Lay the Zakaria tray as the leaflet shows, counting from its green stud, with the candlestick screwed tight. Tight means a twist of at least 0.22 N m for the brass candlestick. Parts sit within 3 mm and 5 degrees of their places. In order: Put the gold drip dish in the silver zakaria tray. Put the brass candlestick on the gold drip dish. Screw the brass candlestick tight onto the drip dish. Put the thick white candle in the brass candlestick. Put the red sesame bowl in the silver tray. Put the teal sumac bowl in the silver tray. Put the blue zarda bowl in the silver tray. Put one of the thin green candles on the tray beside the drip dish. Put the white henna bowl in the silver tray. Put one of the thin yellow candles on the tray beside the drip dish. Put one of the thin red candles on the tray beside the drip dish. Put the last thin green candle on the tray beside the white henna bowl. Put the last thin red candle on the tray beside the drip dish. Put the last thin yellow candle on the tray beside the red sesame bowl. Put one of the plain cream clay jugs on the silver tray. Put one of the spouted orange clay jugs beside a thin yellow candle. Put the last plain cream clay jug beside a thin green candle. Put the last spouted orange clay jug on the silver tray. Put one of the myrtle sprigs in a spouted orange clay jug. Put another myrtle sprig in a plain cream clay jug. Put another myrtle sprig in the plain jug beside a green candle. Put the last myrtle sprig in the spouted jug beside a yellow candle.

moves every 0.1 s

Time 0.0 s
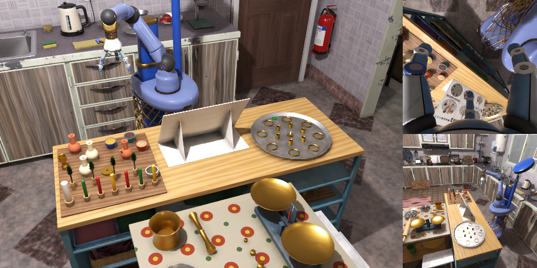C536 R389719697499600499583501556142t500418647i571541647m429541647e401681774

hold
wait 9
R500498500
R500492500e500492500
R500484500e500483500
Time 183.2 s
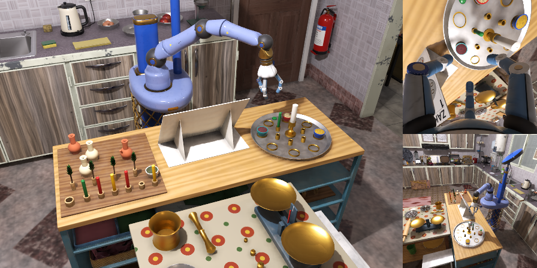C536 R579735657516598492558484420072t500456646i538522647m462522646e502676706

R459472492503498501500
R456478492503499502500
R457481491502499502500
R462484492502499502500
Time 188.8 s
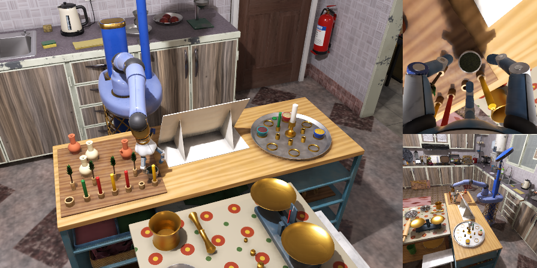C536 R443779571510598514570503428072t500456646i538522647m462522646e423696640

R500506500
hold
hold
hold
R501511500
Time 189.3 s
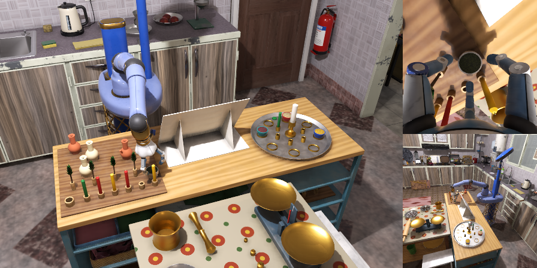C536 R443780571510598514570503428072t500456646i538522647m462522646e423696640

R502522500
R501521500
R500513500
R500506500
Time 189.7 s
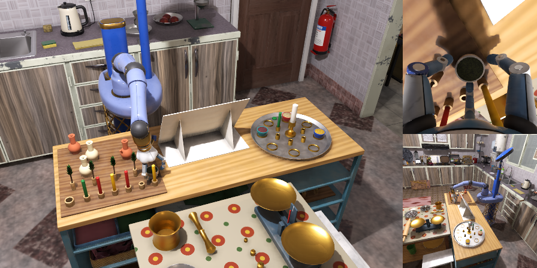C536 R443788571510598514570503428072t500456646i538522647m462522646e423700639

hold
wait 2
Rt500503500i498499500m502499500
Rt500505500i496498500m504498500
hold
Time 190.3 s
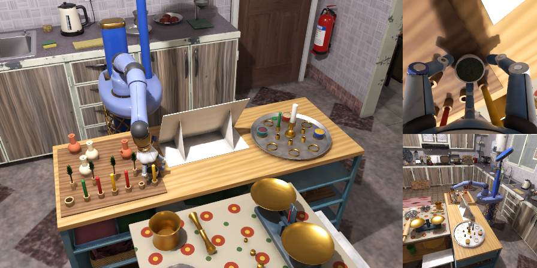C536 R443788571510598514570503428068t500458646i537521647m463521646e423701639

Rt500505500i496497500m504498500
Rt500505500i496497500m504498500
Rt500505500i496497500m504498500
Rt500505500i496498500m504498500
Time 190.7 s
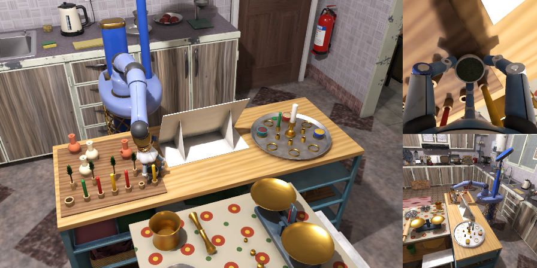C536 R443788571510598514570503428057t500464647i532518647m468518646e423701639

Rt500499500i495498500m504498500
Rt500499500i499500500m504498500
Rt500504499i496498499m503498499
Rt500509498i491495497m509495497
Rt500513497i485492495m514492495
hold
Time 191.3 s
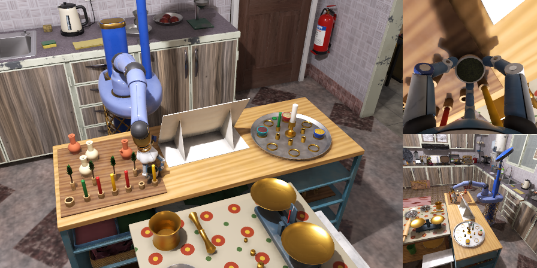C536 R443788571510598514570503428052t500466646i530517646m470517646e423701639

R500498500i486492495
R500493500m514492495
R500486500
R500477501
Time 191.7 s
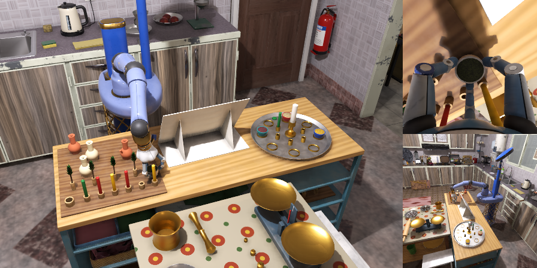C536 R443786571510598514570503428052t500467647i529517646m470517646e423699639

R500467500
R500459501500503500500e502483507
R501454501500507501500
R502452503500512502500
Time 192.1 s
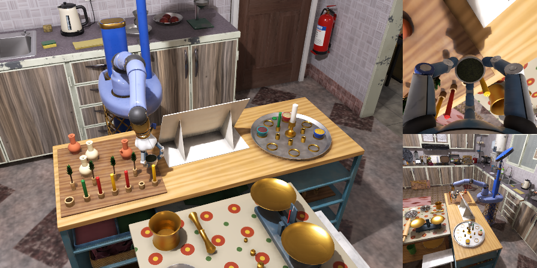C536 R443772571511599513567503426052t500467647i529517646m470517646e424692643

R501454503500515502500
R503455504499517502500
R504457505499517502500
R505456507500517502500
